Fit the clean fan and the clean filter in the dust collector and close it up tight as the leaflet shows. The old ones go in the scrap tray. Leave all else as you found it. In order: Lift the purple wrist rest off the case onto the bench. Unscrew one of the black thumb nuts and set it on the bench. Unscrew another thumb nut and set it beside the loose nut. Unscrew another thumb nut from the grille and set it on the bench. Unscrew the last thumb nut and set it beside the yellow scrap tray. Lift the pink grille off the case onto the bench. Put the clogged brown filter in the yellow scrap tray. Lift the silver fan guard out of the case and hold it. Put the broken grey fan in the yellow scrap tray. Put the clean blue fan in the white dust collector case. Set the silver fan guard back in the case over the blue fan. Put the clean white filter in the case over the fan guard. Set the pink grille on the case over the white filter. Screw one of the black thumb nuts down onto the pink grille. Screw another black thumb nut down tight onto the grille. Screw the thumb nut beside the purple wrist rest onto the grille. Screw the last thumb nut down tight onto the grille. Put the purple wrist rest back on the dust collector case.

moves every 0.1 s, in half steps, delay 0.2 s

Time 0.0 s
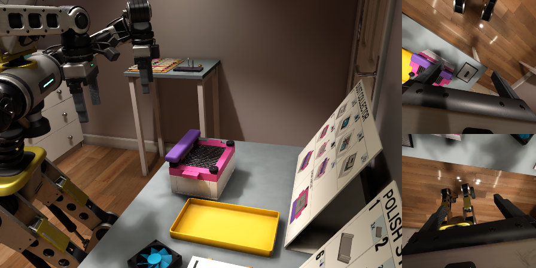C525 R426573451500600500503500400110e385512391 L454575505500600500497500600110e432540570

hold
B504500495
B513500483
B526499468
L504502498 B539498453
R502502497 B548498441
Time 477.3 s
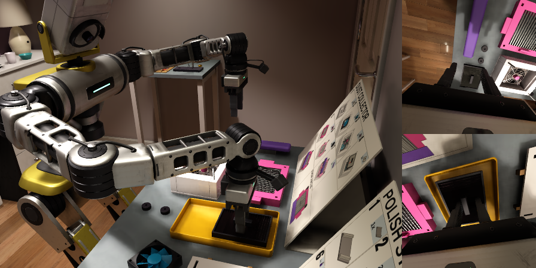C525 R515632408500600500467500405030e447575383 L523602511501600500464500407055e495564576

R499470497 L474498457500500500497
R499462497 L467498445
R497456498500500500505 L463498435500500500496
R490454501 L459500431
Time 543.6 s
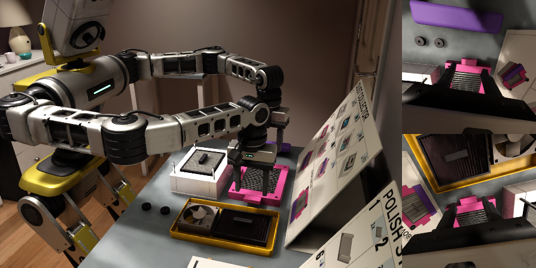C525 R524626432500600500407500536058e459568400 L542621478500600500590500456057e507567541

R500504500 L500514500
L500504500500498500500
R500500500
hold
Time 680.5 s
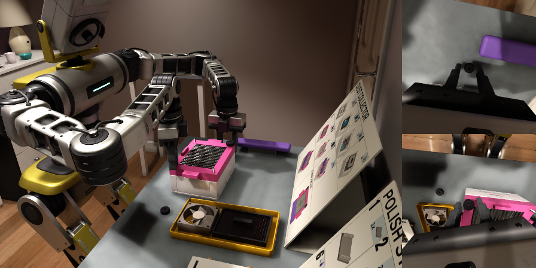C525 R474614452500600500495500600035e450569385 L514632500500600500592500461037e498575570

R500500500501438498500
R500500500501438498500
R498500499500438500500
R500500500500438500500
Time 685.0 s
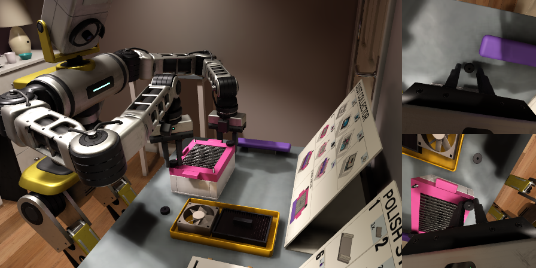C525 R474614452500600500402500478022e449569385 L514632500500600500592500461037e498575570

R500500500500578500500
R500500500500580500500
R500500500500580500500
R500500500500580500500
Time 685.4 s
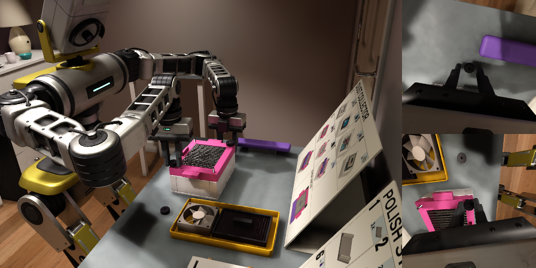C525 R474614452500600500404500528022e449570385 L514632500500600500592500461037e498575570

R500500500500578500500
R500500500500578500500
R500500500500580500500
R500500500500580500500
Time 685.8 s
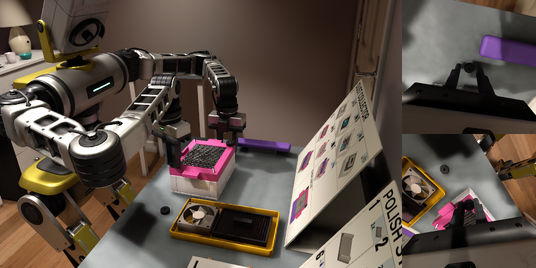C525 R474614452500600500436500577022e449570385 L514632500500600500592500461037e498575570

R500500500500580500500
R500500500500578500500
R500500500500578500500
R500500500500580500500
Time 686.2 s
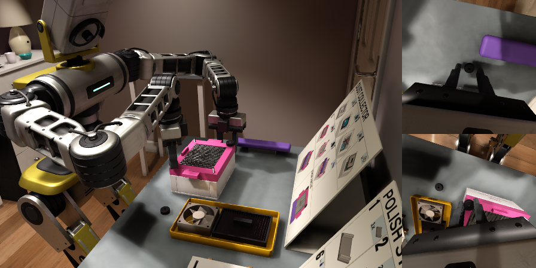C525 R474614452500600500491500600022e449570385 L514632500500600500592500461037e498575570

R500500500499580502500
R500500500499580502500
R500500500500580500500
R500500500500578500500
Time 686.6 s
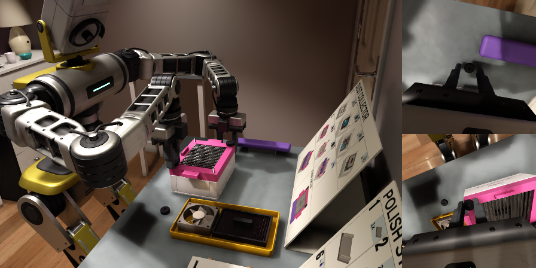C525 R474615452500600500549500587022e449570385 L514632500500600500592500461037e498575570

R500500500500578500500
R500500500500580500500
R500500500500568500500
R500500500500536500500
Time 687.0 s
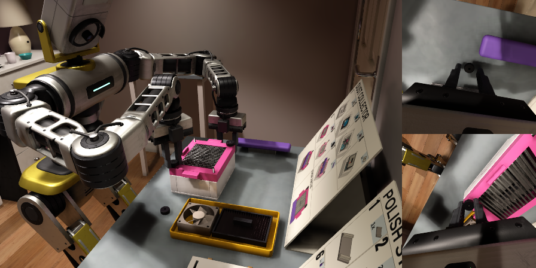C525 R474615452500600500589500545022e450571385 L514632500500600500592500461037e498575570

hold
hold
R500500500500500500514
R500500500500500500513
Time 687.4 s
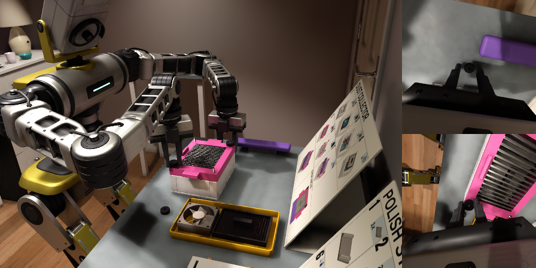C525 R474615452500600500597500523022e450571385 L514632500500600500592500461037e498575570

hold
hold
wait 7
R500500500500490500500
R500500500500466500500
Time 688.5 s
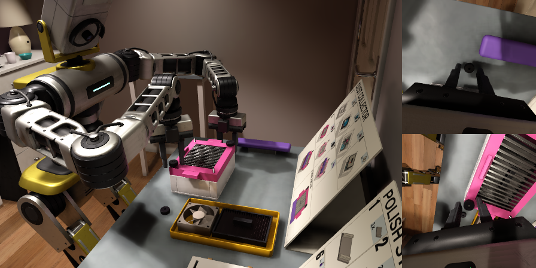C525 R474615452500600500597500523035e450571385 L514632500500600500592500461037e498575570

R500500500500446500500
R500500500500440500500
R501500498500440500500
R501500498500440500500
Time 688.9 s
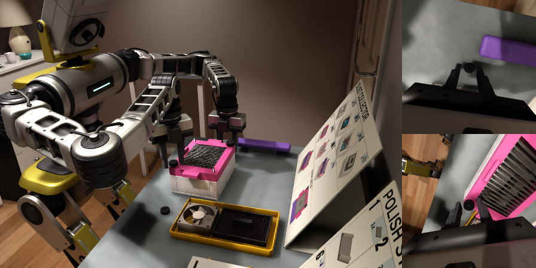C525 R474615452500600500590500544035e450571385 L514632500500600500592500461037e498575570

R500500500500438500500
R500500500500438500500
R500500500500438500500
R500500500500438500500
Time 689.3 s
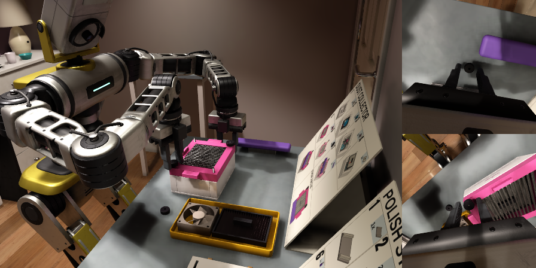C525 R474615452500600500561500580035e450571385 L514632500500600500592500461037e498575570

R500500500500440500500
R500500500500440500500
R500500500500438500500
R500500500500438500500
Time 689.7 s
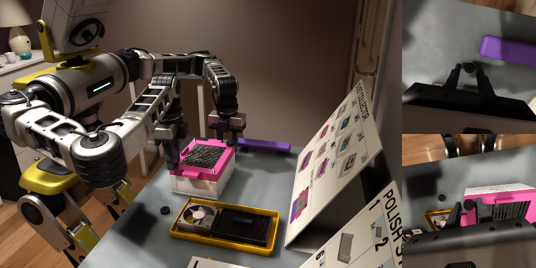C525 R474615452500600500518500598035e450571385 L514632500500600500592500461037e498575570

R500500500502438501500
R500500500502440501500
R500500500500440500500
R499500502500438500500
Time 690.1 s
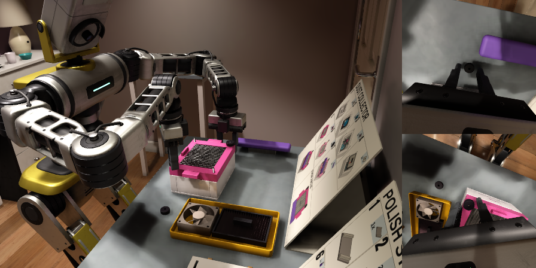C525 R474614452500600500472500596035e449570385 L514632500500600500592500461037e498575570

R500500500501438498500
R500500500501440498500
R498500499500440500500
R500500500500438500500
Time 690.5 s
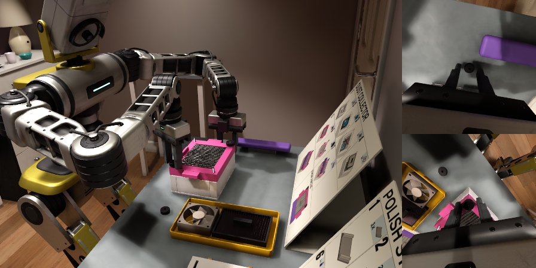C525 R474615452500600501432499573035e449570385 L514632500500600500592500461037e498575570

R500500500500438500500
R500500500500438500500
R500500500500438500500
R500500500500440500500
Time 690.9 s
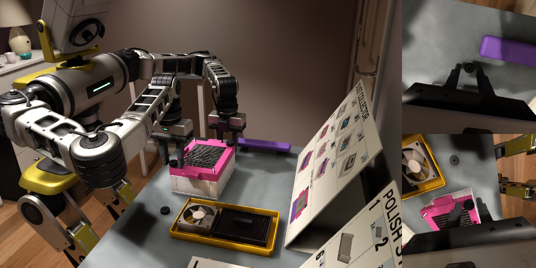C525 R474615452500600501406500535035e449570385 L514632500500600500592500461037e498575570

R500500500500440500500
R500500500500448500500
R501500498500472500500
R503500499500492500500
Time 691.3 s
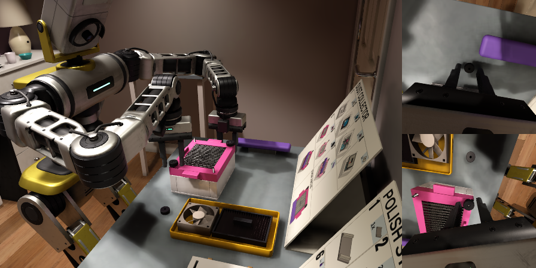C525 R474615452500600500401500490035e449570385 L514632500500600500592500461037e498575570

hold
R499500502
hold
hold
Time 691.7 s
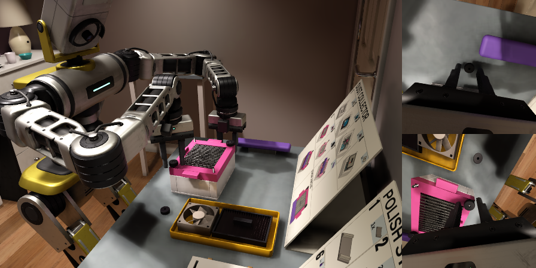C525 R474615452500600500403500477035e449570385 L514632500500600500592500461037e498575570

hold
R500500500500500500496
hold
R500500500500500500496
hold
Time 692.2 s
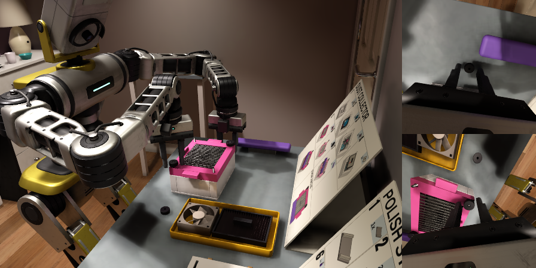C525 R474614452500600500403500477030e450570385 L514632500500600500592500461037e498575570

R500500500500500500496
hold
R500500500500500500496
hold
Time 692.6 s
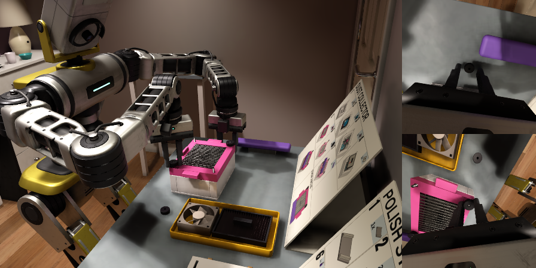C525 R474614452500600500403500477022e450570385 L514632500500600500592500461037e498575570

R500500500500500500496
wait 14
R500500500500512500500
R500500500500544500500
R500500500500570500500
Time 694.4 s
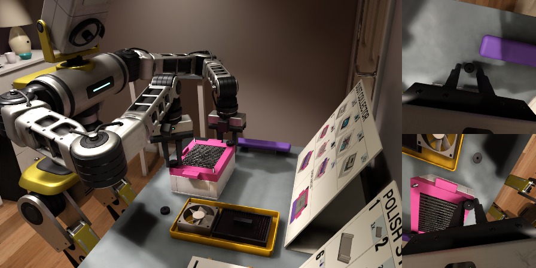C525 R474614452499600500402500478022e450570385 L514632500500600500592500461037e498575570

R500500500500578500500
R500500500500578500500
R500500500500578500500
R500500500500580500500
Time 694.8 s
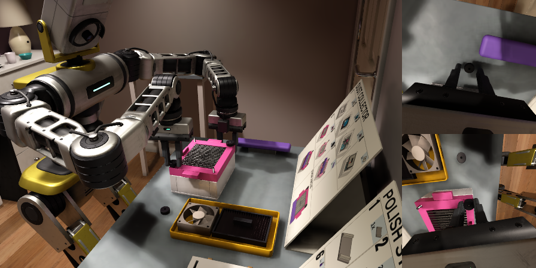C525 R474615452500600501404500528022e449571385 L514632500500600500592500461037e498575570

R500500500500580500500
R500500500500578500500
R500500500500578500500
R500500500500580500500
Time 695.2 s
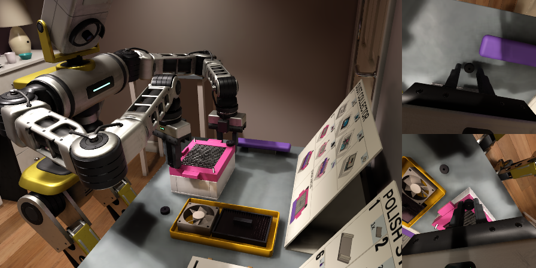C525 R474615452500600501436500577022e449571385 L514632500500600500592500461037e498575570

R500500500500580500500
R500500500500580500500
R500500500499580502500
R500500500500578500500
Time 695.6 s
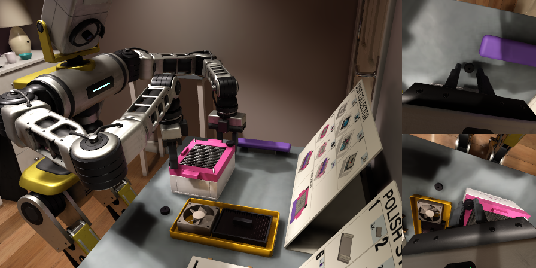C525 R474615452500600501491500600022e449571385 L514632500500600500592500461037e498575570

R500500500500578500500
R500500500500580500500
R500500500500580500500
R500500500500578500500
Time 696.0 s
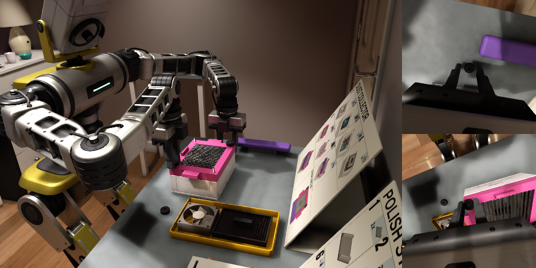C525 R474615452500600500548500587022e449572385 L514632500500600500592500461037e498575570

R500500500500578500500
R500500500500580500500
R500500500500568500500
R500500500500536500500
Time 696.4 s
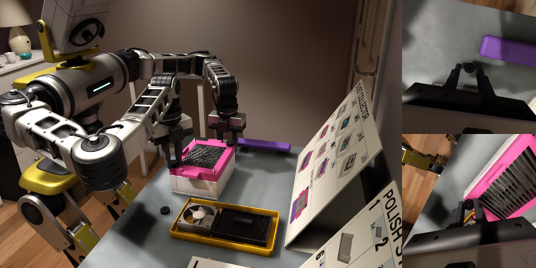C525 R474615452501600500589500545022e449572385 L514632500500600500592500461037e498575570

hold
hold
R500500500500500500514
R500500500500500500513
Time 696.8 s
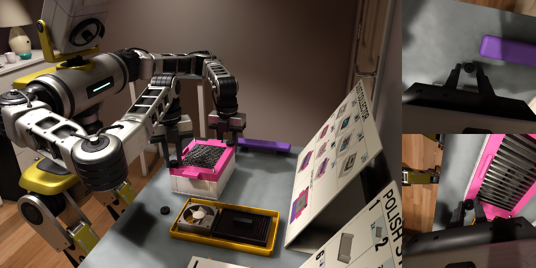C525 R474615452501600500597500523022e450572385 L514632500500600500592500461037e498575570

hold
hold
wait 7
R500500500500490500500
R500500500500466500500
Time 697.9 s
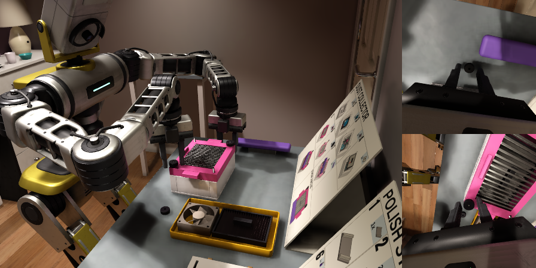C525 R474615452501600500597500523035e450572385 L514632500500600500592500461037e498575570

R500500500500446500500
R500500500500440500500
R500500500500440500500
R500500500500438500500
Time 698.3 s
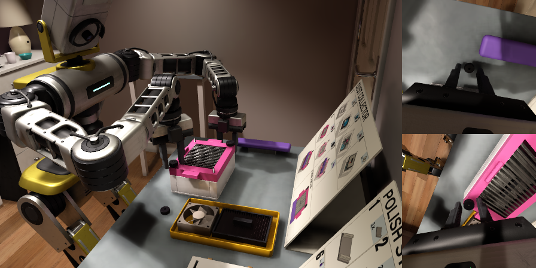C525 R474615452501600500587500550035e449572385 L514632500500600500592500461037e498575570

R500500500500438500500
R500500500500440500500
R500500500500440500500
R500500500500438500500
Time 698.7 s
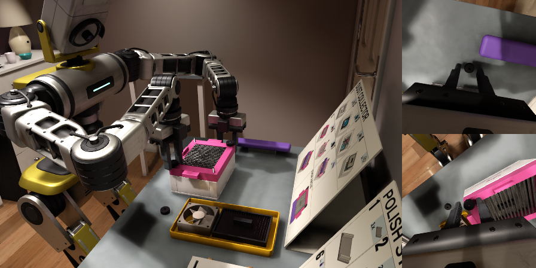C525 R474615452500600500556500583035e449572385 L514632500500600500592500461037e498575570

R499500502500438500500
R499500502500438500500
R502500501502438501500
R502500501502440501500
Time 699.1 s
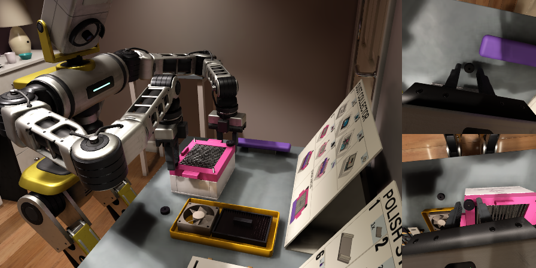C525 R474615452500600500512500599035e449572385 L514632500500600500592500461037e498575570

R500500500500440500500
R500500500501438498500
R500500500501438498500
R499500497500440500500
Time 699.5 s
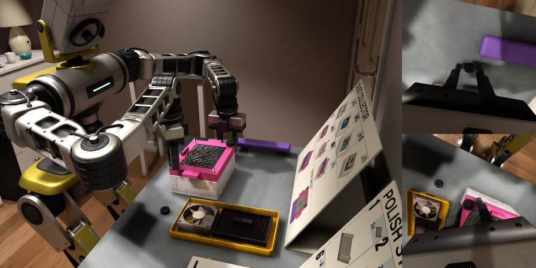C525 R474615452500600501467499594035e449572385 L514632500500600500592500461037e498575570

R498500499500438500500
R500500500500438500500
R500500500500440500500
R500500500500440500500
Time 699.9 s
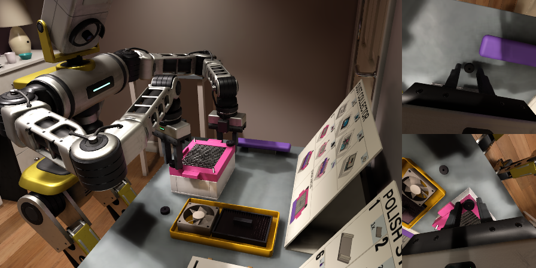C525 R474615452500600501428499569035e449572385 L514632500500600500592500461037e498575570

R500500500500438500500
R502500501500438500500
R502500501500438500500
R500500500500438500500
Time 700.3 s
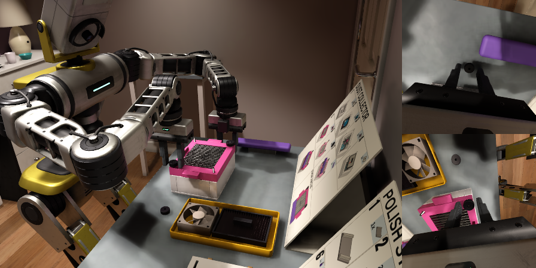C525 R474615452499600501404499529035e449571385 L514632500500600500592500461037e498575570

R498500499500440500500
R498500499500450500500
R500500500500472500500
hold
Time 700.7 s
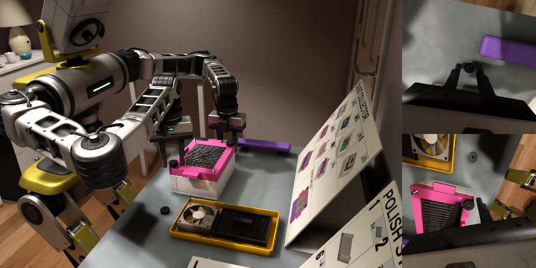C525 R474615452499600500401499484035e450571385 L514632500500600500592500461037e498575570

hold
hold
hold
R501500498
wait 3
R500500500500500500496
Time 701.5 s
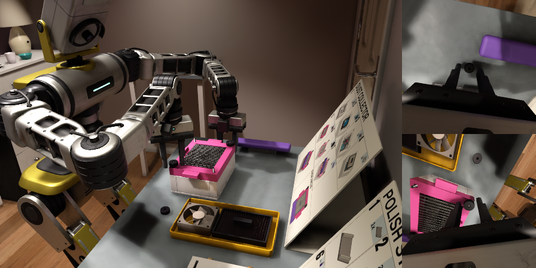C525 R474615452499600500403499477035e449571385 L514632500500600500592500461037e498575570

hold
R500500500500500500496
R500500500500500500496
R500500500500500500496
R500500500500500500496
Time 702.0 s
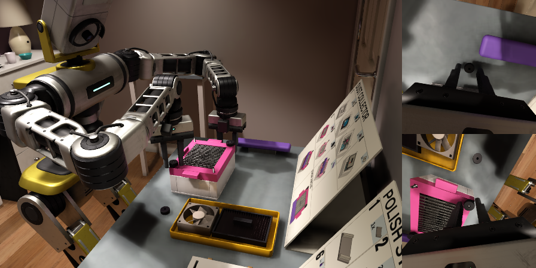C525 R474615452499600500403499477029e449571385 L514632500500600500592500461037e498575570

R500500500500500500496
R500500500500500500496
hold
R500500500500500500496
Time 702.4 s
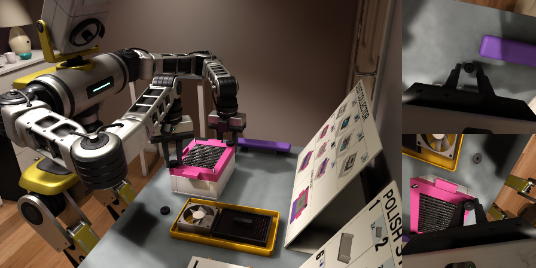C525 R474615452499600500403499477022e449571385 L514632500500600500592500461037e498575570

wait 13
R500500500500512500500
R500500500500542500500
R500500500500568500500
R500500500500578500500
R499500502500580500500
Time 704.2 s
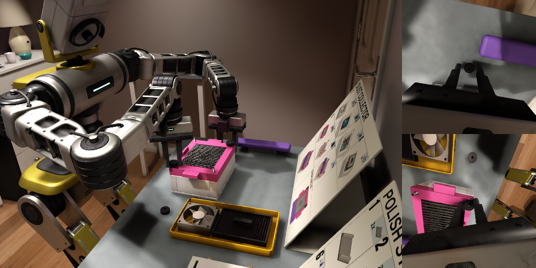C525 R474615452499600500400499498022e449571385 L514632500500600500592500461037e498575570

R499500502500580500500
R500500500500580500500
R500500500500578500500
R500500500500578500500
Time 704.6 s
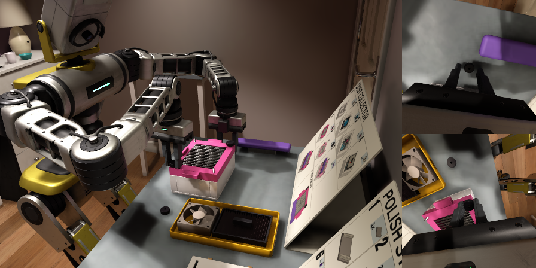C525 R474615452499600501416499555022e449572385 L514632499500600500592500461037e498575570

R499500502500580500500
R499500502500580500500
R499500502500578500500
R500500500500578500500
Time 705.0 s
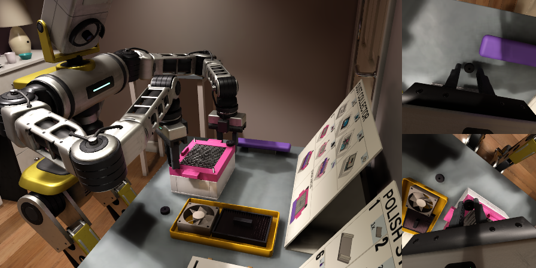C525 R474615452500600501462499592022e449572385 L514632500500600500592500461037e498575570

R500500500499580502500
R500500500499580502500
R500500500500580500500
R500500500500580500500
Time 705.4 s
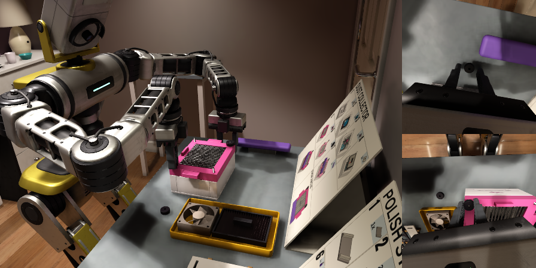C525 R474615452500600501520499598022e449572385 L514632500500600500592500461037e498575570

R500500500500578500500
R500500500500578500500
R500500500500580500500
R500500500500580500500
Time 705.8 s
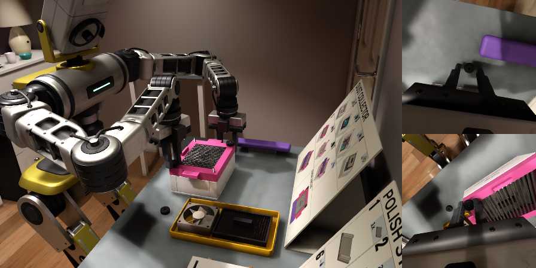C525 R474615452501600500572499570022e449573385 L514632500500600500592500461037e498575570

R500500500500566500500
R500500500500536500500
hold
hold
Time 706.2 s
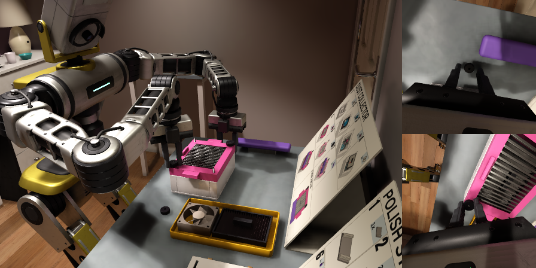C525 R474615452501600500597499525022e450573386 L514632500500600500592500461037e498575570

R500500500500500500515
R500500500500500500513
hold
hold
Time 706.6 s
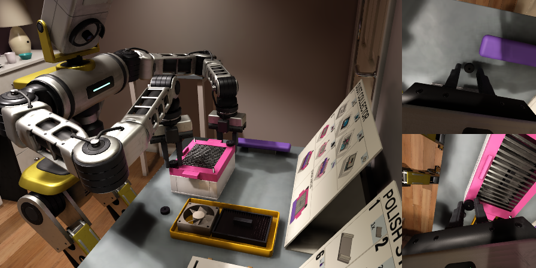C525 R474615452501600500597499523036e450573386 L514632500500600500592500461037e498575570

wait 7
R500500500500490500500
R500500500500466500500
R500500500500446500500
R500500500500440500500
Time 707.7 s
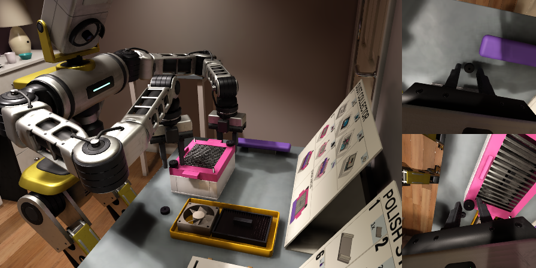C525 R474615452501600500597499524035e450573386 L514632500500600500592500461037e498575570

R501500498500440500500
R501500498500440500500
R500500500500438500500
R500500500500438500500
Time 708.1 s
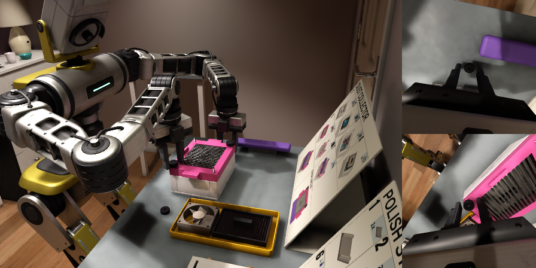C525 R474615452501600500577499564035e449573385 L514632500500600500592500461037e498575570

R500500500500438500500
R500500500500438500500
R499500502500440500500
R499500502500440500500
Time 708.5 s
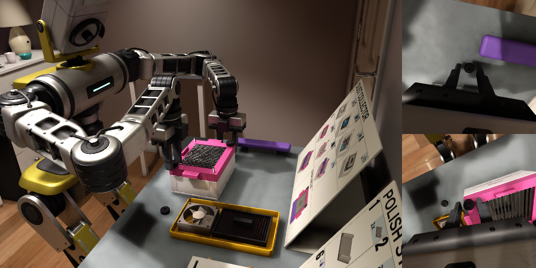C525 R474615452500600501540499592035e449573385 L514632500500600500592500461037e498575570

R500500500500438500500
R500500500502438501500
R500500500502438501500
R500500500500440500500
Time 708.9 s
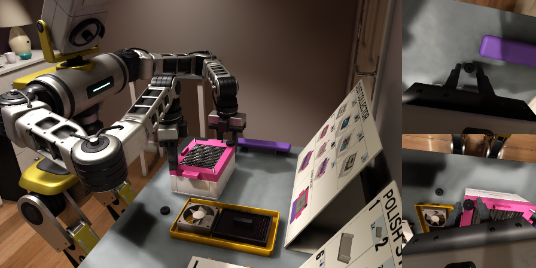C525 R474615452500600501495499600035e449572385 L514632500500600500592500461037e498575570

R500500500500440500500
R500500500500438500500
R498500499501438498500
R498500499501438498500
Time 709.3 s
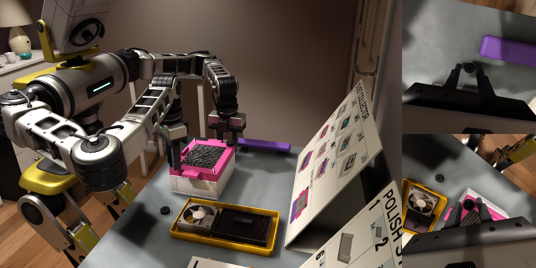C525 R474615452499600501451499587035e449572385 L514632500500600500592500461037e498575570

R500500500500440500500
R500500500500440500500
R500500500500438500500
R500500500500438500500
